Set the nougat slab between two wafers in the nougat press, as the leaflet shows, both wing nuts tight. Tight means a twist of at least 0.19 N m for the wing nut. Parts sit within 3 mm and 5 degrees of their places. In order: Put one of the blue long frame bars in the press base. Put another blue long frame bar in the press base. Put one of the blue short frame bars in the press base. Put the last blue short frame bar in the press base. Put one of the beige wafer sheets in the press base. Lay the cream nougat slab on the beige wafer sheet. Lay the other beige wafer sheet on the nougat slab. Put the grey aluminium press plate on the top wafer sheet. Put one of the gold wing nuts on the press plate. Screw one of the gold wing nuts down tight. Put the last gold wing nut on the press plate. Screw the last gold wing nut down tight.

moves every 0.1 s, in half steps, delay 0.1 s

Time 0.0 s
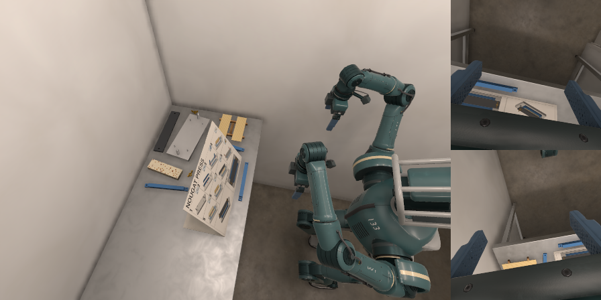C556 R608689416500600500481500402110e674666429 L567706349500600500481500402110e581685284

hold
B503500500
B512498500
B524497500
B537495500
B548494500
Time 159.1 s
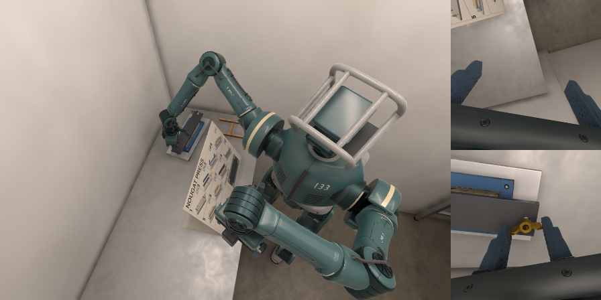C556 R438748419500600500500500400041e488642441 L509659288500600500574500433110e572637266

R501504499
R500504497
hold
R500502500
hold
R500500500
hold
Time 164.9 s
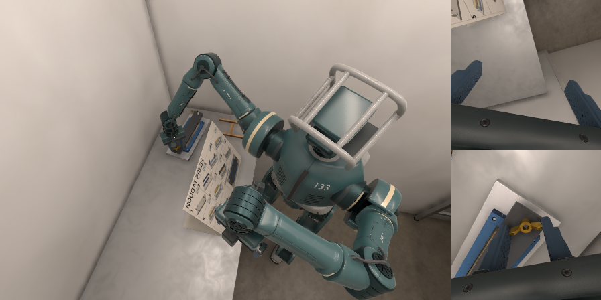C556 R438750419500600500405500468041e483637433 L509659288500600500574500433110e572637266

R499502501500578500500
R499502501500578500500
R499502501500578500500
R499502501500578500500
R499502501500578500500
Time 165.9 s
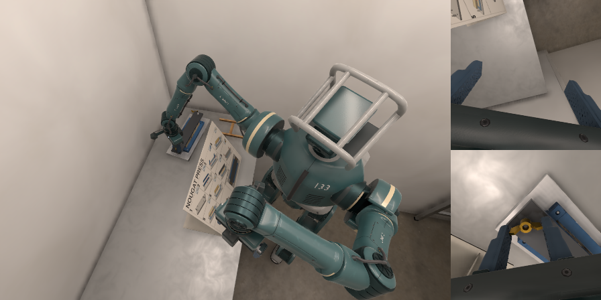C556 R438750419500600500458500591041e478632419 L509659288500600500574500433110e572637266

R499502501500578500500
R497502503501578501500
R497502503501576501500
R497502503500572500500
R497502503500556500500
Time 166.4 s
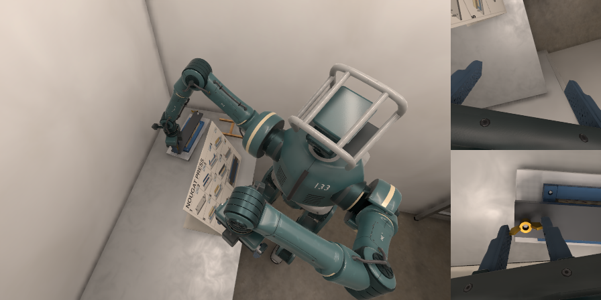C556 R438751419500600500519500598041e476631412 L509659288500600500574500433110e572637266

R497502503501534501500
R497502503501516501500
hold
hold
R500500500500500500500
hold
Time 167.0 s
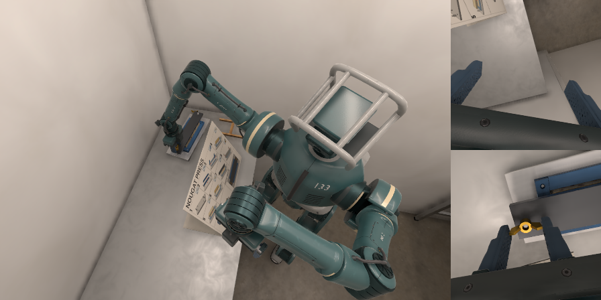C556 R438751419500600500535500594041e475631410 L509659288500600500574500433110e572637266

hold
hold
R499500501500498500514
R499502501500498500510
R499502501
hold
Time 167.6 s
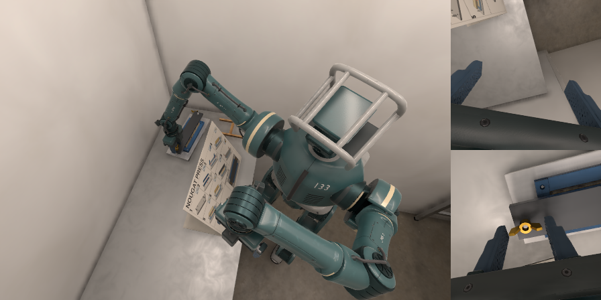C556 R438751419500600500534500594051e475631410 L509659288500600500574500433110e572637266

R500500500500498500500
R500500500500488500500
R500500500500472500500
R500500500500438500500
R500500500500404500500
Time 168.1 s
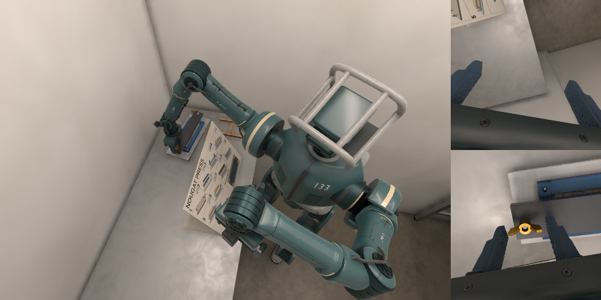C556 R438751419500600500512500599051e476631413 L509659288500600500574500433110e572637266

R500502500500386500500
R500502500500382500500
R500500500500384500500
R500500500500384500500
R500500500500384500500e515512537
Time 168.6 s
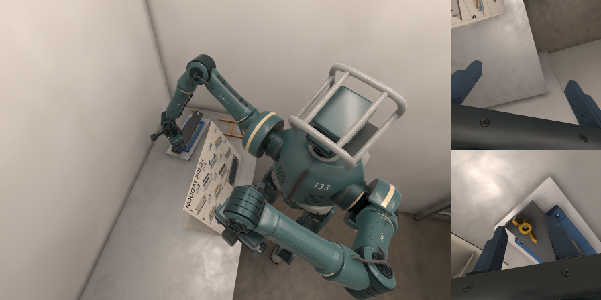C556 R438751419500600500420500561051e480634425 L509659288500600500574500433110e572637266

R500500500501386501500
R500500500501384501500
R499500499500384500500
R500500500501384499500
R500498500501384499500
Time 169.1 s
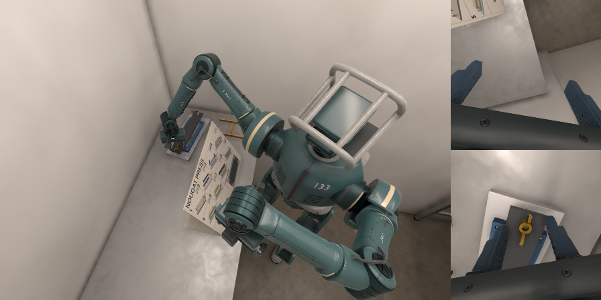C556 R438751419499600500407500462051e484638435 L509659288500600500574500433110e572637266

R500498500500384500500
R500500500500390500500
R500502500500418500500
R501502501501452499500
R500500500500480500500
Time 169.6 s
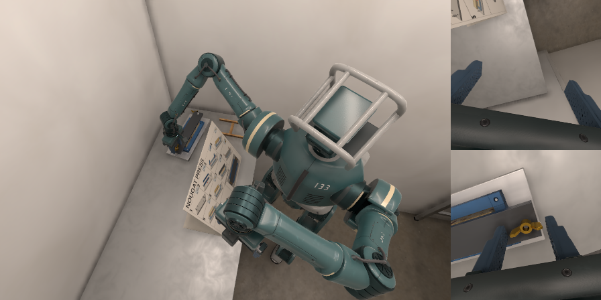C556 R438751419500600500464500407051e487643441 L509659288500600500574500433110e572637266

R500500500500494500500
hold
R500500500500500500493
hold
hold
R500500500500500500493
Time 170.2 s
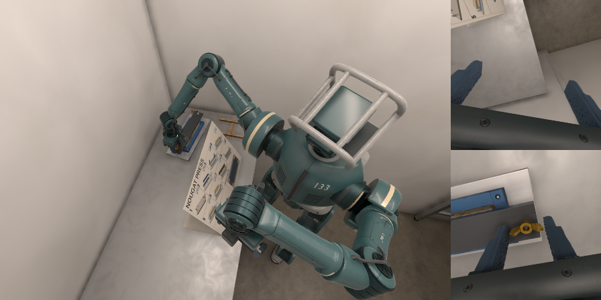C556 R438751419500600500467500406044e487643441 L509659288500600500574500433110e572637266

hold
hold
R500500503500502500500
R501500501500512500493
R501500501500530500504
R501500501500564500500e490486481
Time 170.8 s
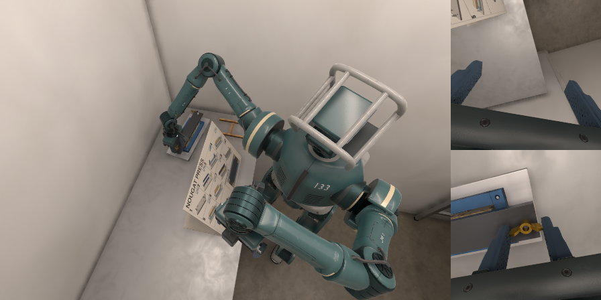C556 R438751419500600500461500408041e487643441 L509659288500600500574500433110e572637266

R501500501500596500500
R499500501500614500500
R499500501500616500500
R499500501500618500500
R499498501500616500500e483476458
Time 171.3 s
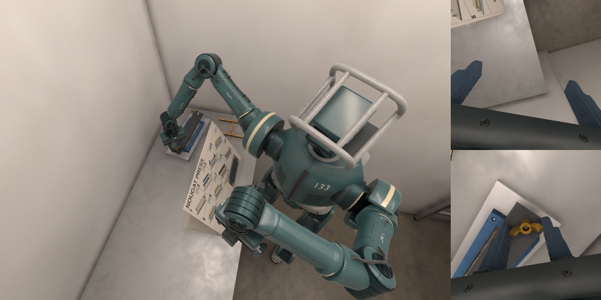C556 R438751419500600500404500472041e483638434 L509659288500600500574500433110e572637266

R499498501500618500500
R500498500500618500500
R500498500500616500500
R500500500500618500500
R500500500501616499500
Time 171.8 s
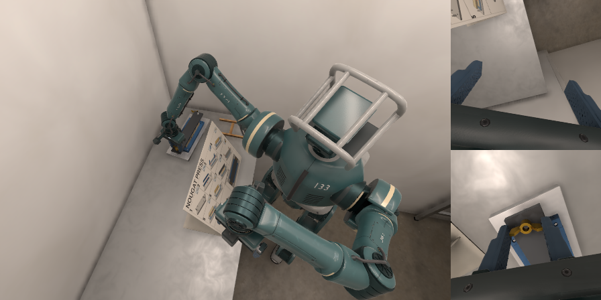C556 R438751419500600500428500569041e479633423 L509659288500600500574500433110e572637266

R499500501501616499500
R499500501500616500500
R499500501501612501500e484492451
R499500501501582501500
R497498503500548500500
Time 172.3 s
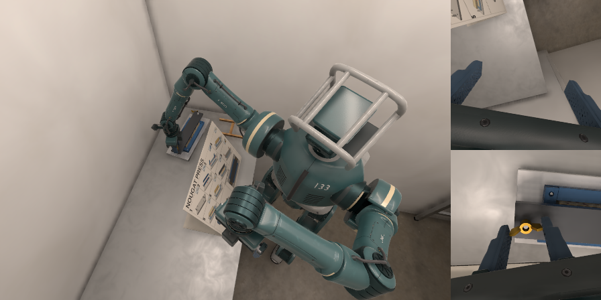C556 R438751419500600500521500598041e475631412 L509659288500600500574500433110e572637266

R497498503500520500500
hold
R497498503501500501500
hold
hold
R500500500500500500500
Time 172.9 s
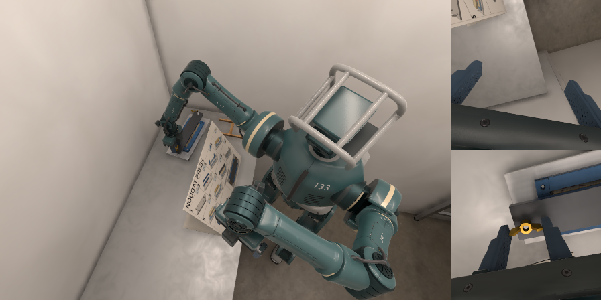C556 R438751419500600500535500594041e475631411 L509659288500600500574500433110e572637266

hold
hold
hold
R500500500500498500514
R500500500500500500510
R500500500500500500500
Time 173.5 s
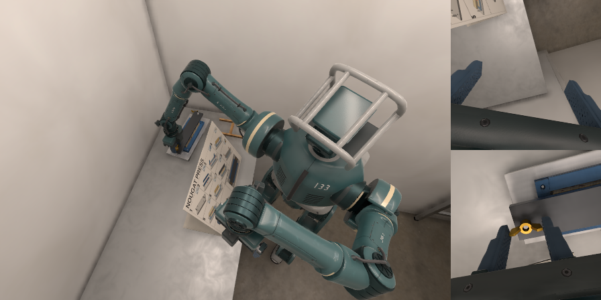C556 R438751419500600500535500594051e475631411 L509659288500600500574500433110e572637266

hold
R500500500500498500500
R499500501500490500500
R500500503500476500500
R500500503500444500500
R501500501500408500500
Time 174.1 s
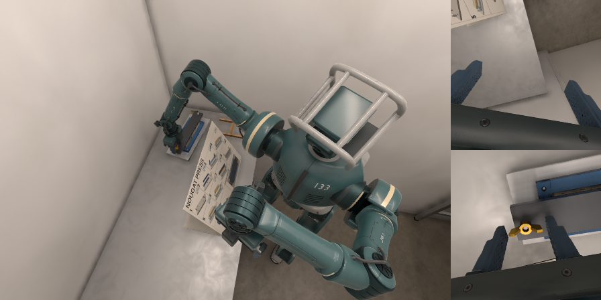C556 R438751419500600500523500597051e476631413 L509659288500600500574500433110e572637266

R501500499500388500500
R501500499500384500500
R500502500500384500500
R500502500500386500500
R500500500500384500500
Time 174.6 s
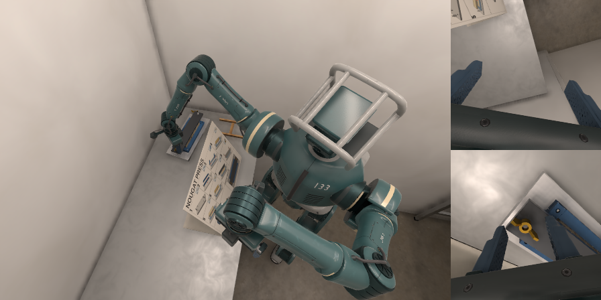C556 R438751419500600500424500564051e480634425 L509659288500600500574500433110e572637266

R500500500500384500500e515514537
R499500501500384500500
R500502500500384500500
R500500500500384500500
R500498500500384500500
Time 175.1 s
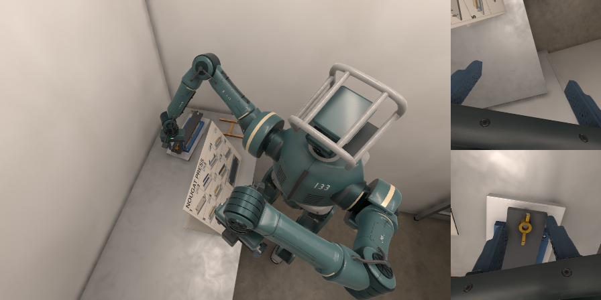C556 R438751419500600500403500476051e484639435 L509659288500600500574500433110e572637266

R500498500500384500500
R499500499500386500500
R500500500500412500500
R500500500500446500500
R500500500500476500500
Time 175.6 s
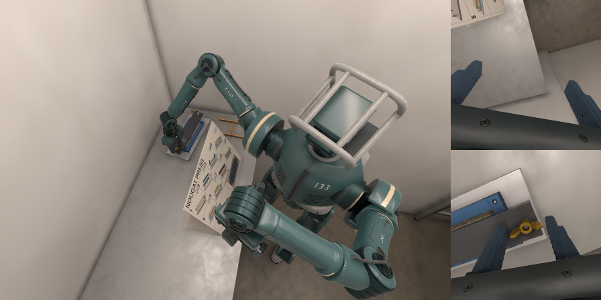C556 R438751419500600500460499408051e487644442 L509659288500600500574500433110e572637266

R500500500500492500500
R500500500
R500500500500500500493
hold
hold
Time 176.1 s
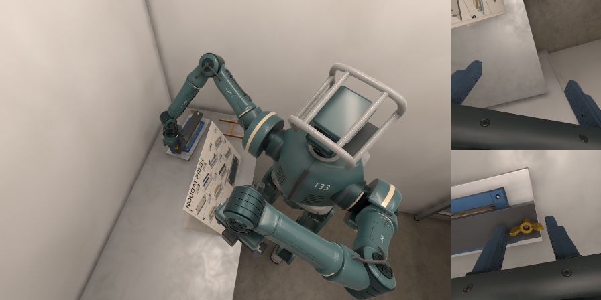C556 R438751419500600500467500406044e487644442 L509659288500600500574500433110e572637266

R500500500500502500493
hold
hold
hold
R500500500501508499493
R500500500501522499504
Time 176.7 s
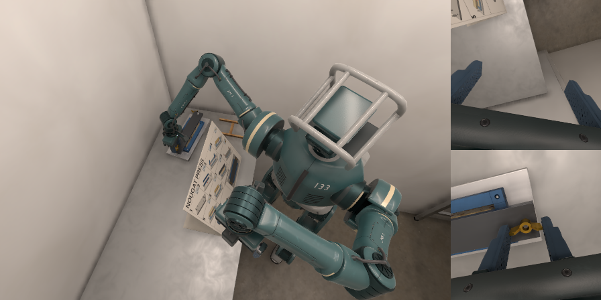C556 R438751419500600499466499406041e487644442 L509659288500600500574500433110e572637266

R500502500500556500500e492486482
R500502500501592501500
R500500500500610500500
R500500500500616500500
R500500500500618500500
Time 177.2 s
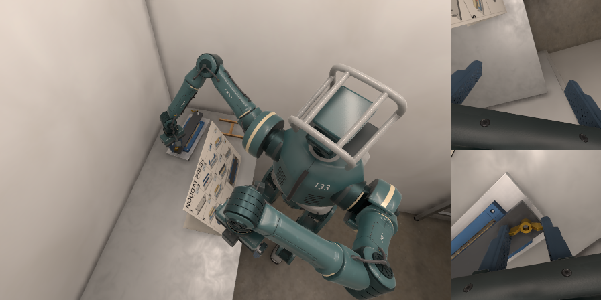C556 R438751419500600500414500449041e484639436 L509659288500600500574500433110e572637266

R500500500500618500500
R500500500500616500500
R499500501500616500500e482478454
R499500501500616500500
R499500501500616500500
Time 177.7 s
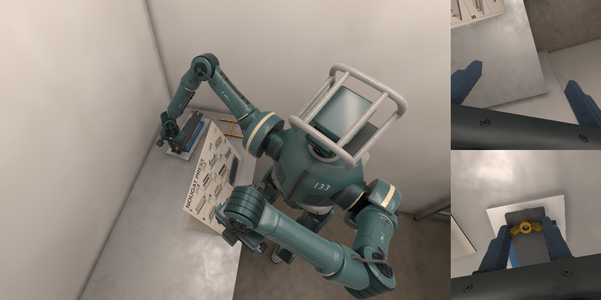C556 R438751419500600500413500549041e480634426 L509659288500600500574500433110e572637266

R499500501500616500500
R500500500500618500500
R499500501501616499500
R499500501501614499500
R499500501500588500500
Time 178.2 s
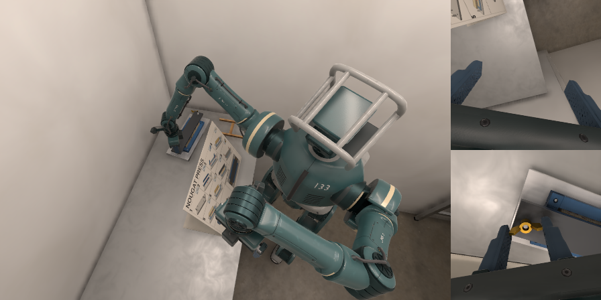C556 R438751419500600500499500600041e476632415 L509659288500600500574500433110e572637266

R499502501501554501500
R499502501501524501500
hold
hold
R499500501500500500514
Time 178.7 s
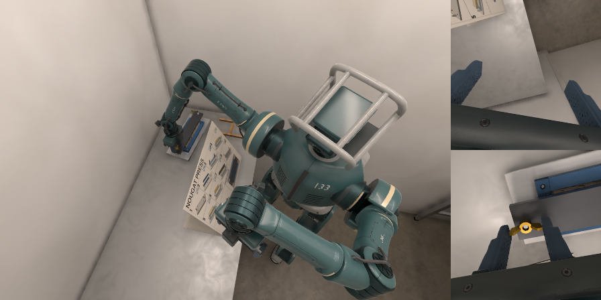C556 R438751419500600500534500594041e475631412 L509659288500600500574500433110e572637266

R499500501500500500510
hold
hold
R500500500500498500500
R500502500500490500500
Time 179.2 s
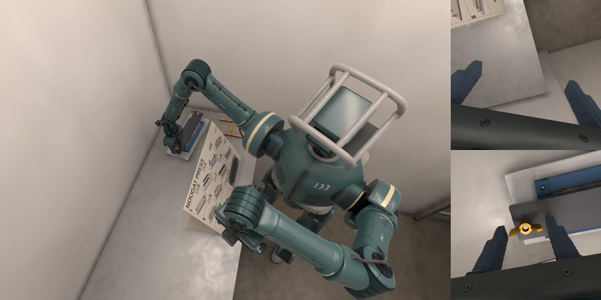C556 R438751419500600500534500594051e475631412 L509659288500600500574500433110e572637266

R500502500500476500500
R500500500500444500500
R501498501500410500500
R501500501501388499500
R501500499501384499500
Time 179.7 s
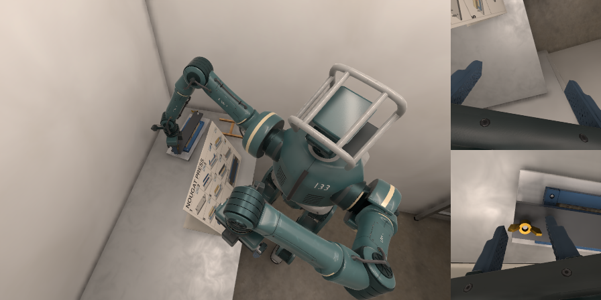C556 R438751419500600500476500597051e478632419 L509659288500600500574500433110e572637266

R499500499500384500500e514510539
R500500500500384500500
R500500500500384500500
R500500500500384500500
R499500501500384500500
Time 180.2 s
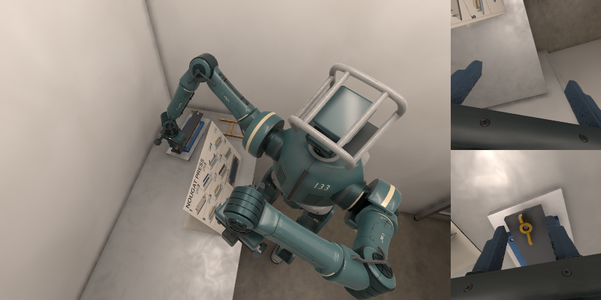C556 R438751419500600500404500528051e482636430 L509659288500600500574500433110e572637266

R499500501500384500500
R500500500500384500500
R500500500500382500500e513518528
R501500499501382499500
R500500500501386499500
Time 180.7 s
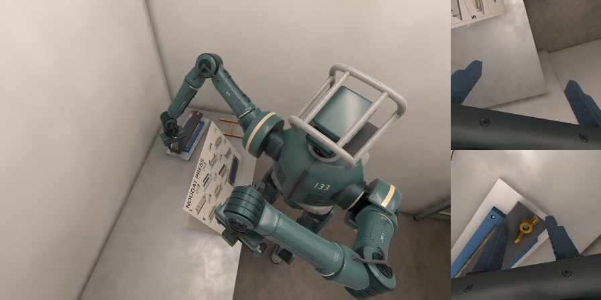C556 R438751419500600500428500431051e485641439 L509659288500600500574500433110e572637266

R500500500500412500500
R499500501500446500500
R500500500500476500500
R500500500500492500500
hold
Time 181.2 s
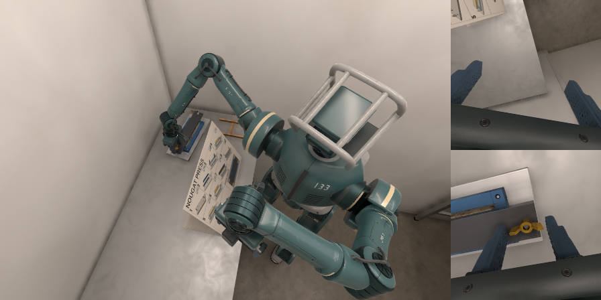C556 R438751419500600500466500406051e487644442 L509659288500600500574500433110e572637266

R500500500500500500493
hold
R500500500500500500493
hold
R500500500500502500493
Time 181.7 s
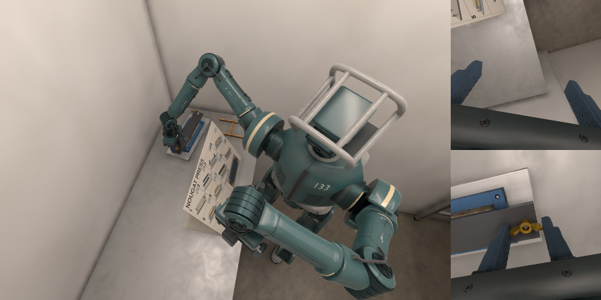C556 R438751419500600500467500406041e487644442 L509659288500600500574500433110e572637266

hold
hold
R500500500500508500500
R500500500500522500500
R500500500500556500500
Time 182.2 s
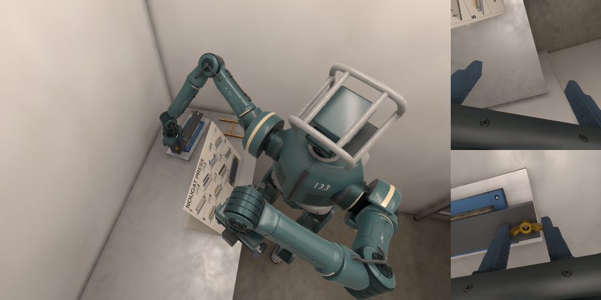C556 R438751419500600500459500409041e487643441 L509659288500600500574500433110e572637266

R500500500500590500500
R499500501500612500500
R499500501500616500500
R499500501500618500500e484476464
R499500501500616500500
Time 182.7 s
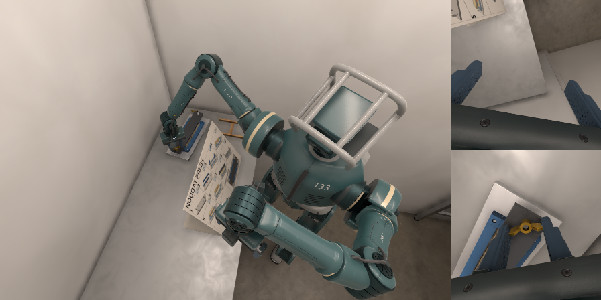C556 R438751419500600500402500479041e484639435 L509659288500600500574500433110e572637266

R499500501500616500500
R499500501501616501500
R499500501501616501500
R499500501500616500500
R499500501500616500500
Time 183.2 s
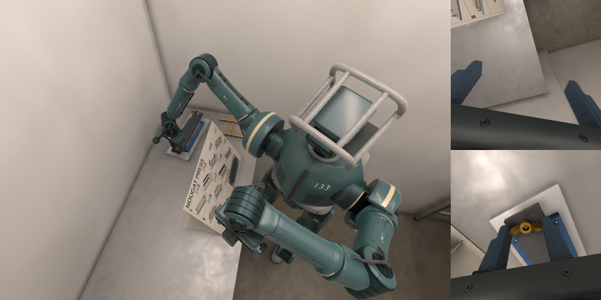C556 R438751419500600500440500580041e480634425 L509659288500600500574500433110e572637266

R499500501500616500500
R499500501500618500500
R499500501500616500500e481490449
R499500501500590500500
R499500501501556499500
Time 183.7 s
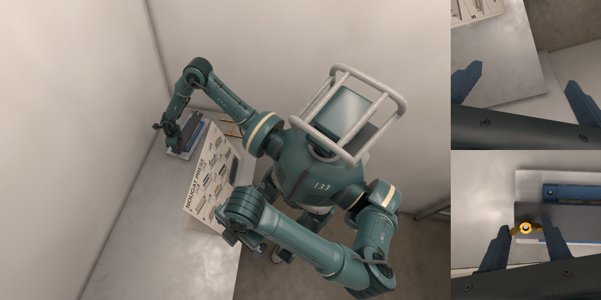C556 R438751419500600500524500597041e476631414 L509659288500600500574500433110e572637266

R499500501501524499500
hold
R499500501501500501500
hold
hold
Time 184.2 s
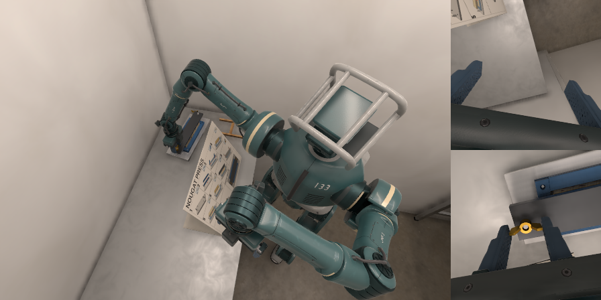C556 R438751419500600500534500594041e475631412 L509659288500600500574500433110e572637266

R499500501500498500514
R499500501500500500510
hold
hold
hold
hold
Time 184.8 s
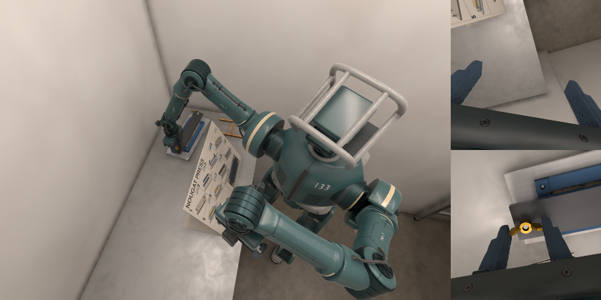C556 R438751419500600500535500594045e475631412 L509659288500600500574500433110e572637266

hold
hold
R500500500500498500500
R500500500500490500500
R500500500500476500500
R500502500500444500500
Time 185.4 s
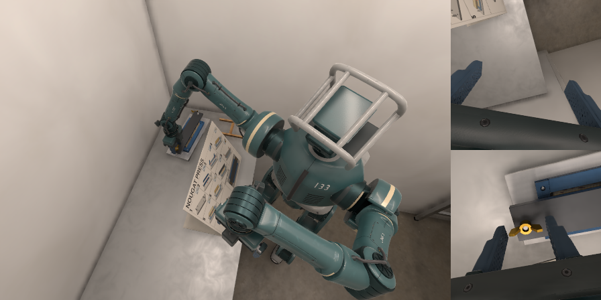C556 R438751419500600500530500595051e476631413 L509659288500600500574500433110e572637266

R500502500500410500500
R500500500500390500500
R500500500500384500500
R500500500500384500500
R500500500500382500500
